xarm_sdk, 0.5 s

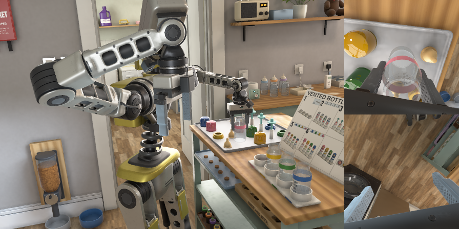R 304 -353 367, 0 0 -100, 0 100 0, 110. L 222 426 91, 0 0 -100, -81 -59 0, 57. Base. Camera 647 -977 598, -47 83 -28, 88 48 -6
right.set_servo_cartesian([303.7, -352.7, 367.2, -180.0, 0.0, -179.9])
right.set_gripper_position(850)
left.set_servo_cartesian([222.1, 426.1, 91.0, -180.0, 0.1, -53.7])
left.set_gripper_position(439)
base.move(0.0, 0.0, 0.0)

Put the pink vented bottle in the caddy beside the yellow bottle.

right.set_servo_cartesian([304.0, -352.7, 367.2, -180.0, 0.0, -179.9])
left.set_servo_cartesian([297.6, 333.6, 126.6, -180.0, 0.0, -53.7])
left.set_gripper_position(361)
base.move(-0.1, 0.0, 0.0)
